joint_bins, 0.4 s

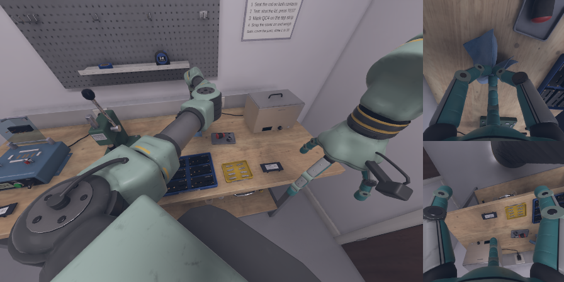R joints 106 24 -79 117 -111 123 143, 378 -63 297, 0 0 -100, 0 100 0, 142, tips 0 -82 147, 71 41 147, -71 41 147. L joints 87 5 94 49 -57 -103 62, 594 479 93, -1 -2 -100, -12 -99 2, 3, tips 0 6 148, 10 -6 146, -8 -6 147. Torso joints 457. Camera 95 47 594, 57 39 -72, 56 -83 0

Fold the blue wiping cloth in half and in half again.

128 128 128 128 128 128 128 255 128 128 128 128 128 128 128 128 128 138 124 125 139 125 118 127 17 128 128 128 128 128 128 128 128 128 128
